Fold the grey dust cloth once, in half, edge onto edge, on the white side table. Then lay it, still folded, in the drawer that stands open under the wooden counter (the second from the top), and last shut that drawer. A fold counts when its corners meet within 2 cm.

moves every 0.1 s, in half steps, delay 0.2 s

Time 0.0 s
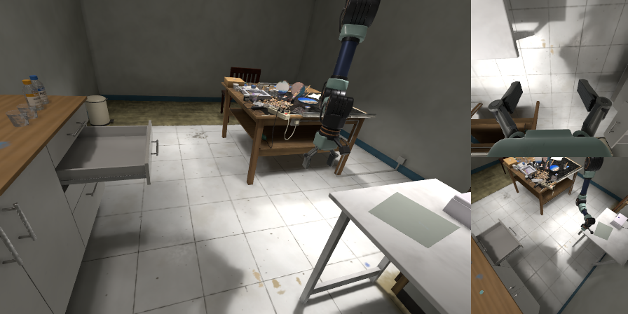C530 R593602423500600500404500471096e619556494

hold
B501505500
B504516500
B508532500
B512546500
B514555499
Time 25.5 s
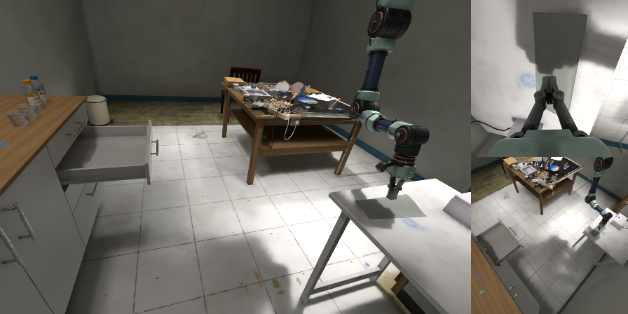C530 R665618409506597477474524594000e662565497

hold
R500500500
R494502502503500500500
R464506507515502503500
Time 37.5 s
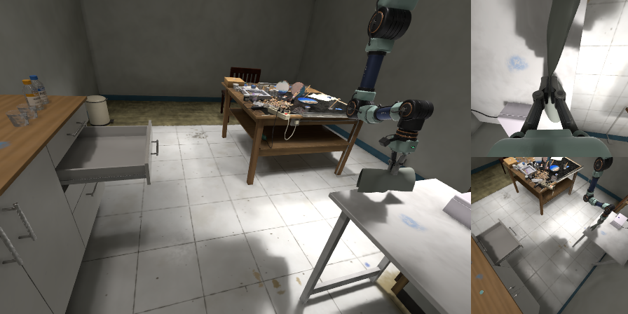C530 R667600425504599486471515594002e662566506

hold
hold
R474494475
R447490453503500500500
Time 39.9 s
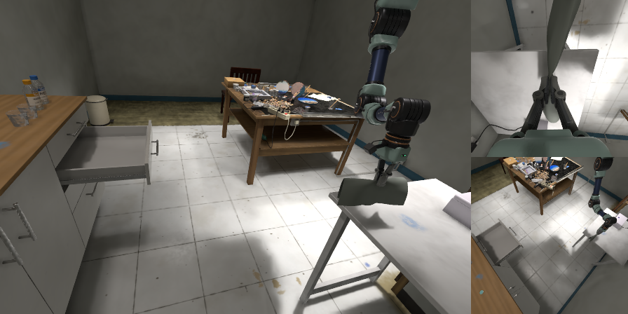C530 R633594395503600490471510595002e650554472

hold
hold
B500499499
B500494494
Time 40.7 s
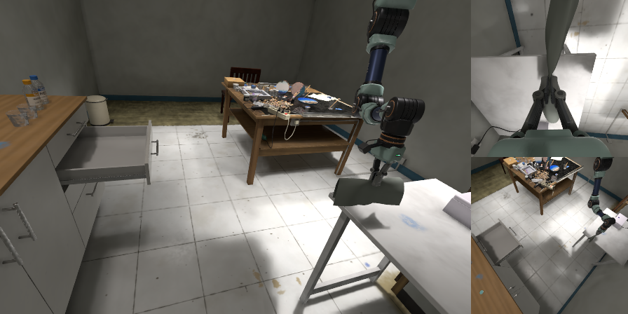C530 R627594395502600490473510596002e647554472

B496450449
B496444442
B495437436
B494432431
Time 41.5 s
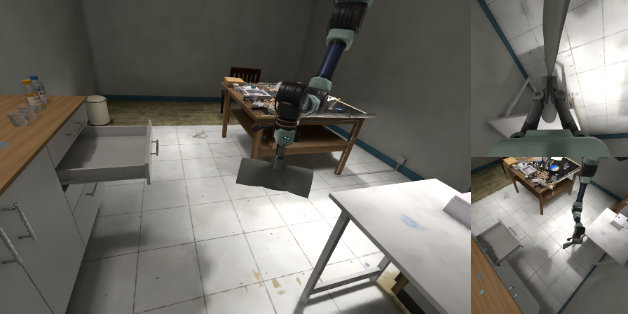C530 R543594407499599490506510599002e591554473

B493430428
B494433432
B494436435
R498500499 B495442440
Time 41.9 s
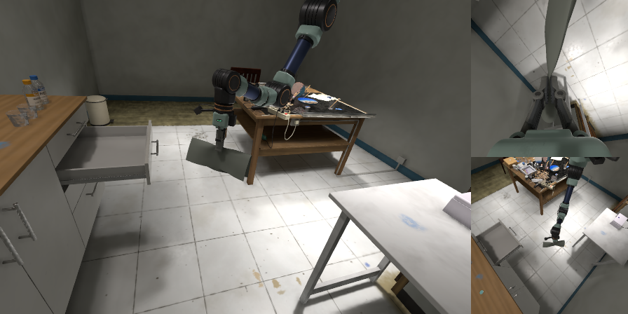C530 R493594430497599490527510596002e554554485

B496449448
B497456455
B498464463
B498474473
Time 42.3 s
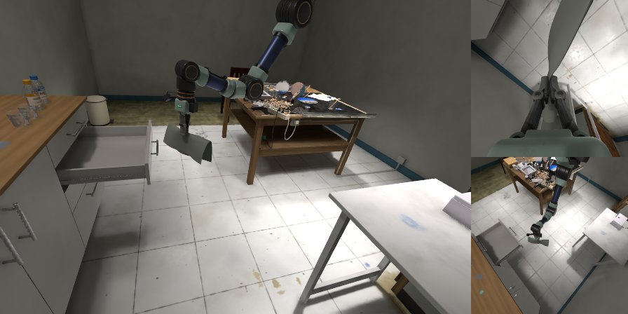C530 R458594455496599491542510590002e525554500

B499484483
B500492492
B504497494
B511495489
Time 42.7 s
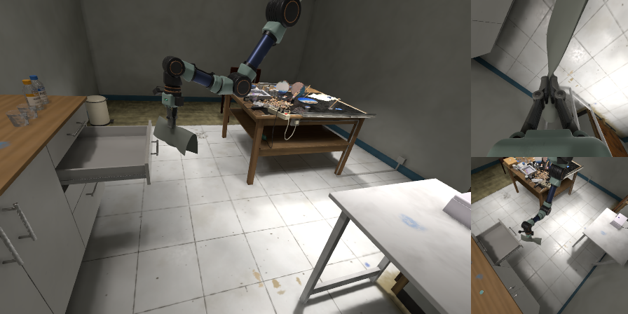C530 R445594468495600491549510587002e513554509

B519491479
B528485468
B535481459
B543476452
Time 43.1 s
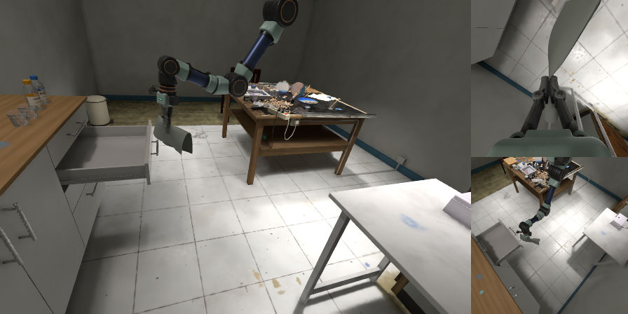C530 R438594469494599492552510585002e508554508

B548473445
B553471440
B556469435
B560466431
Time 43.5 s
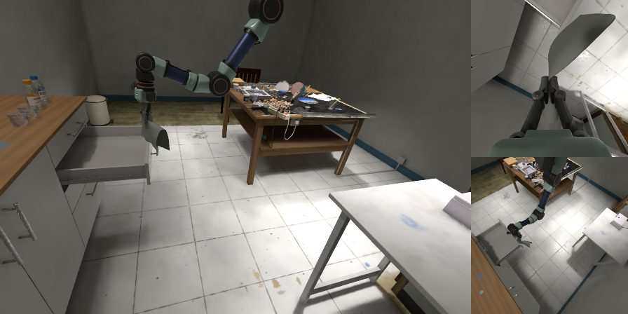C530 R412594476493599492564510576002e489554504

B563464427
B564463426
B562464427
B561464428
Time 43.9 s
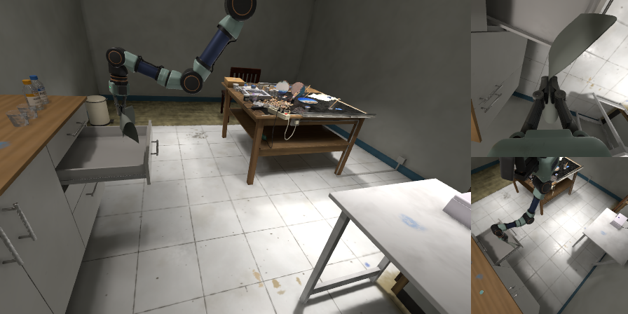C530 R378594491492599494578510562002e460554503

B560466430
B557468434
B552471439
B548473445
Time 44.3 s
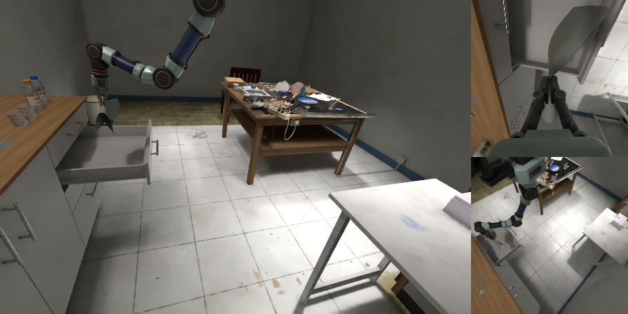C530 R348594513491599496589510545002e431554509

B540478454
B535482460
B527486469
B519490479
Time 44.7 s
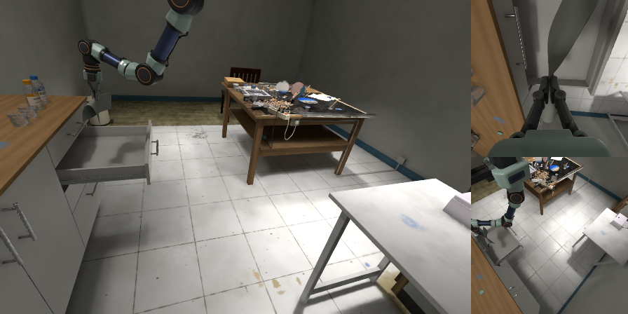C530 R329594534490599497595510531002e409554517

B510495489
hold
hold
hold
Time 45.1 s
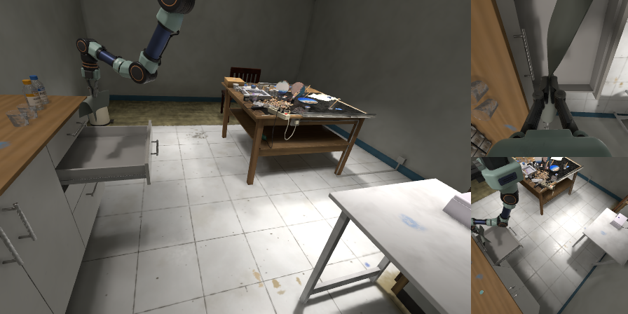C530 R323594542490599498596510526002e400554522

hold
hold
hold
hold
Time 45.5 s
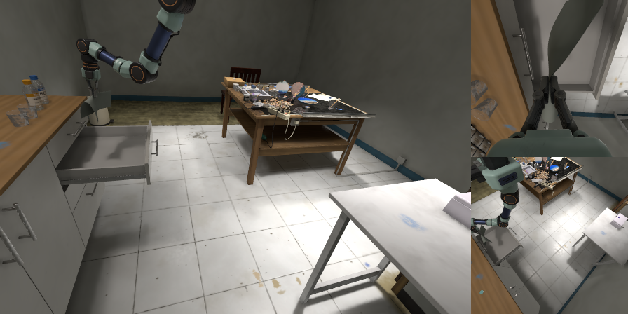C530 R323594541490600498596510526002e400554522

hold
hold
hold
hold
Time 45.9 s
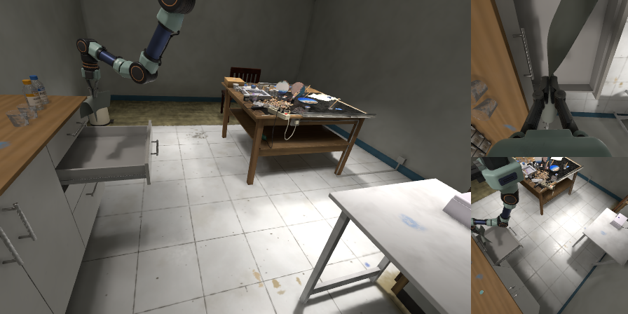C530 R323594541490600498596510526002e400554522

hold
hold
hold
hold
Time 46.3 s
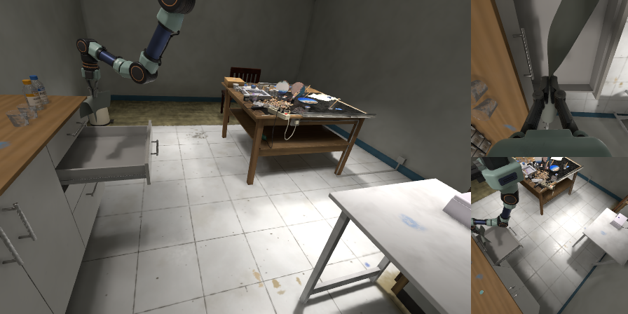C530 R323594541490600498596510526002e400554522

hold
hold
R500504500
R500512500e500514500
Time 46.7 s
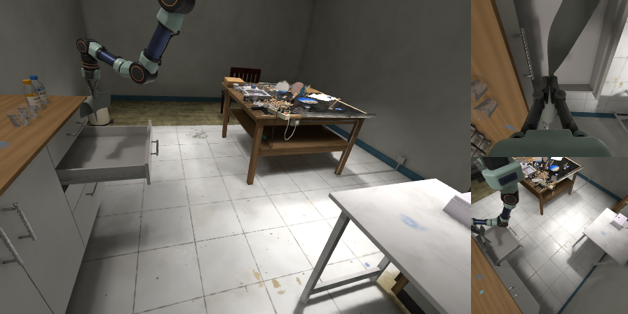C530 R323594541490600498596510526002e400554522

R500526500e500528500
R500538500e500540500
R500550500e501544499
R500556500e503546500
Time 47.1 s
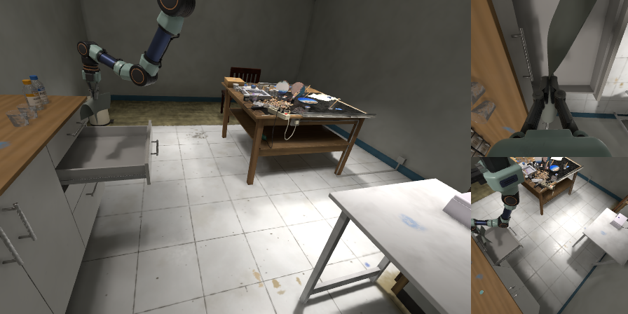C530 R323598541490600498596510526002e400557522

R500550500e501544499
R500544500e500544500
R500540500e500544500
R500542500e500544500
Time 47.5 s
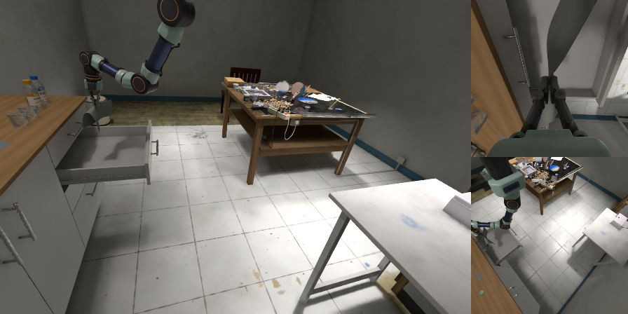C530 R323608541490600498596510526002e401566521

R500544500e500544500
R500542500e500542500
R500542500e500542500
R500540500e500542500
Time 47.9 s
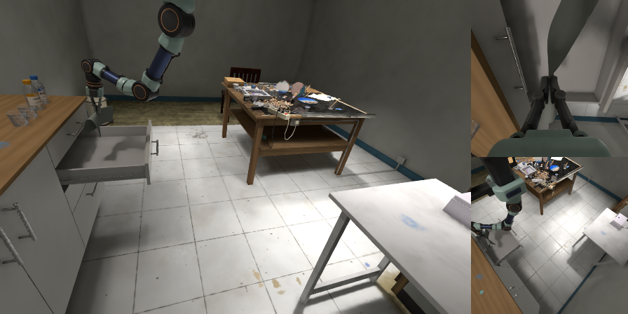C530 R323617541490600498596510526002e401575521

R500542500e500544500
R500544500e500544500
R500542500e500544500
R500536500e499542501
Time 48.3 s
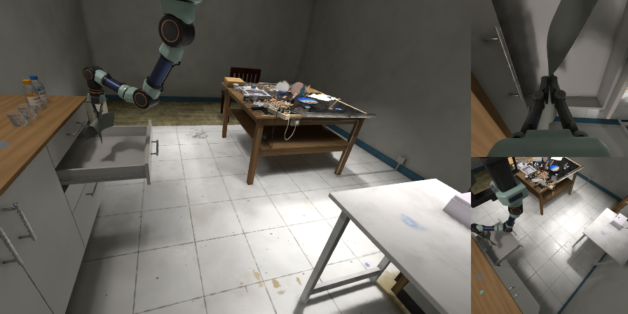C530 R323626541490600498596510526002e401584521

R500524500e497536500
hold
hold
R500502500
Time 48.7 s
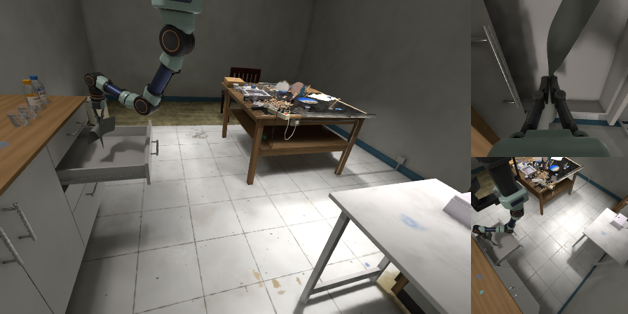C530 R323632541490599498596510526002e400592521

hold
hold
hold
hold
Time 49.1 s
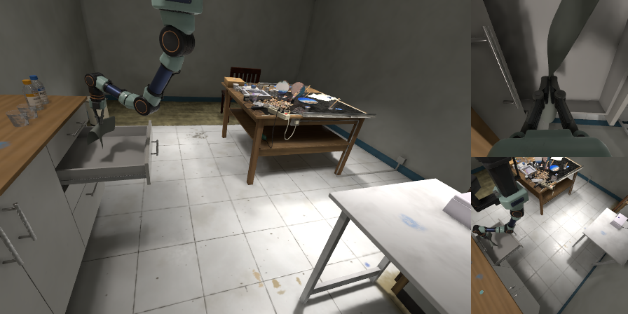C530 R323633541490600498596510526002e400593522

hold
hold
R487536482498498504500
R475574466497496508500
R476594459497496511500
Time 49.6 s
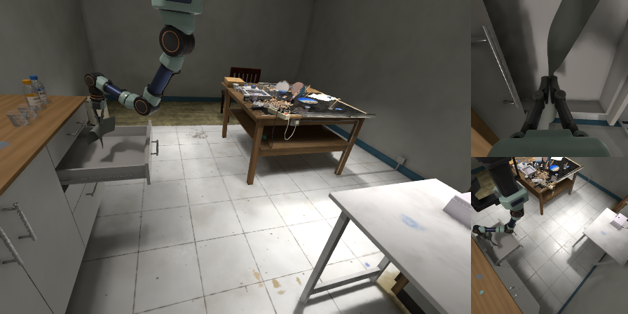C530 R323633541490600498596510526002e400593522

R483588470496498517500
R505584487493498525500
R532576503490498534500
R562564517490500536500
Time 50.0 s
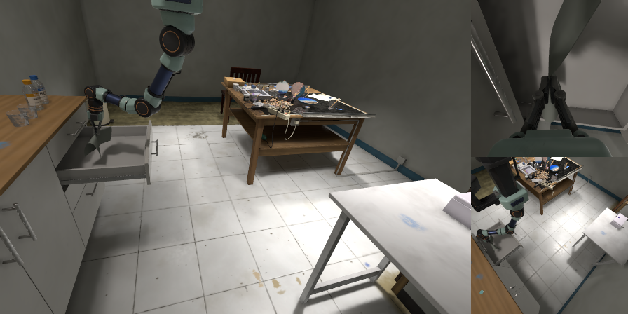C530 R319649535484599495595517528002e403595519

R580552522490502536500
R585552525492500532500
R581556523493500525500
R570556523494500520500
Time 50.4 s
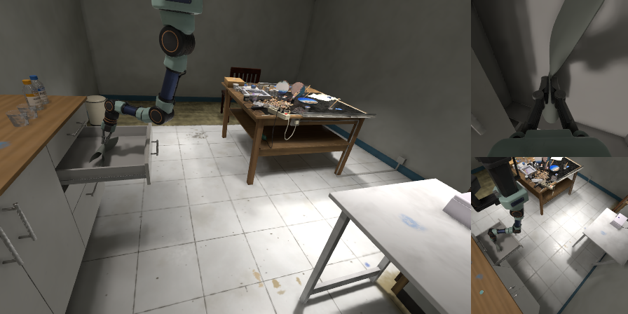C530 R329663537462592488588540526002e423603517

R557552518497502514500
R550548516498502510500
R546546512498500507520
R528528507
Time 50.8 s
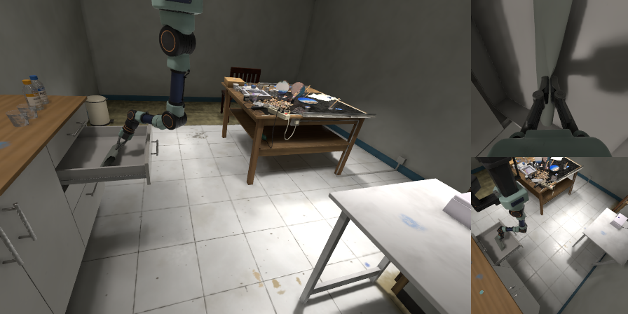C530 R344674541449585484581553524002e437605513

R508510503
hold
hold
hold
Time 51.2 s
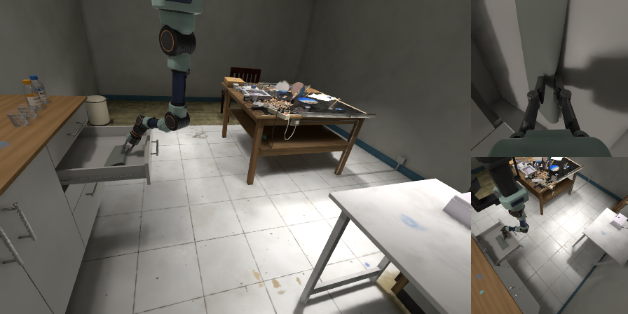C530 R350680543446583484579556524022e440605511

R501496501
R511484503
R522470507
R528462507
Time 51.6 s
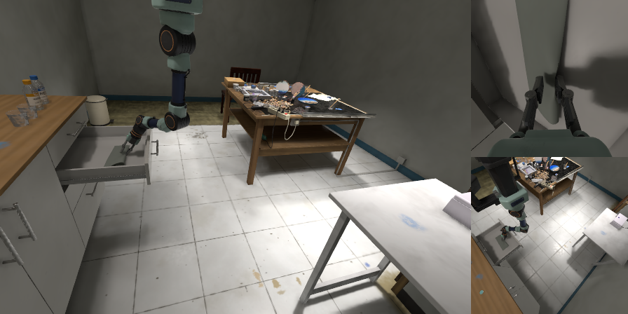C530 R350679543446583484579556524022e440605511

R527456508
R525446507
R525438507
R515460505
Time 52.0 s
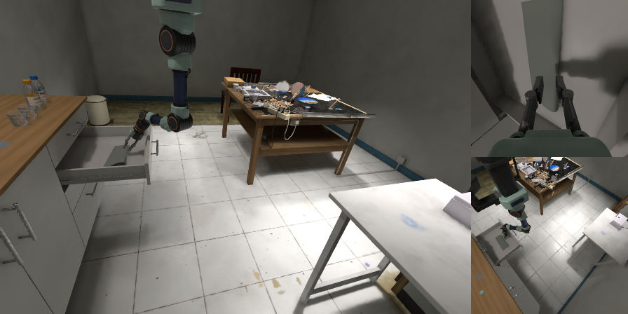C530 R356671545446583484579556524022e445606508

hold
hold
hold
hold
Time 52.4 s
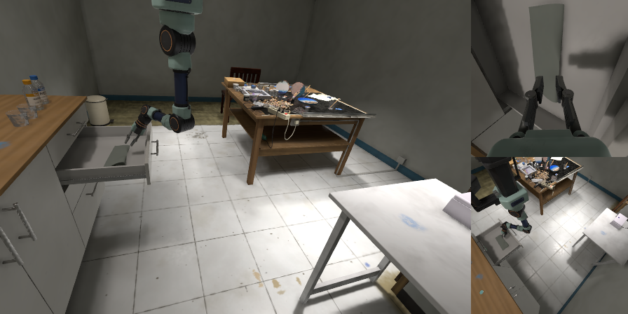C530 R358664546446583484579556524022e448605506

R491502487499512493500
R481506471496524484500
R476510462495530480500
R476510465497530479500
R477508466497530479500
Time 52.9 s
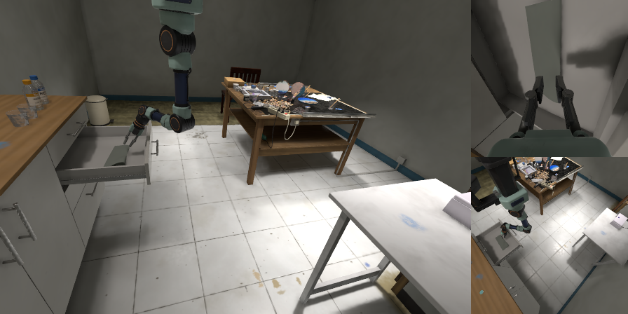C530 R357664543450586487584552516022e448605506

R476508465497532479500
R477508466495532480500
R477508466495530480500
R479508465495530480500
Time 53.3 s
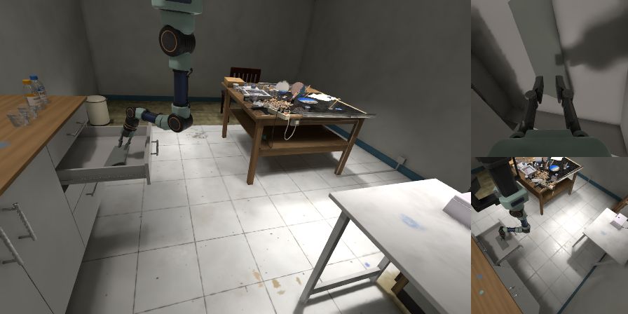C530 R352667536462592495592538496022e444606509

R477508464497530479500
R477508464495530477500
R476508465494530479500
R477508466495530480500
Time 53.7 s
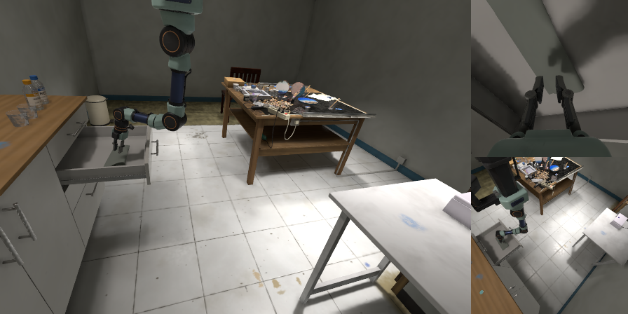C530 R347668528475597500593524474022e436605511

R479508465495530480500
R477508464495530480500
R477510466495528480500
R480518472496522484500
